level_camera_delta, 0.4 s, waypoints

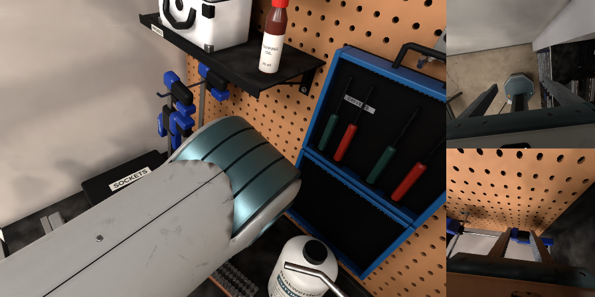R 6 503 526, -2 -5 100, -4 100 5, 50. L -675 245 116, 0 100 0, 78 0 63, 128. Camera 667, 4 69 73, 100 -5 0

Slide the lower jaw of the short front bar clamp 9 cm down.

R512491467497500498536 L501500501500500500500
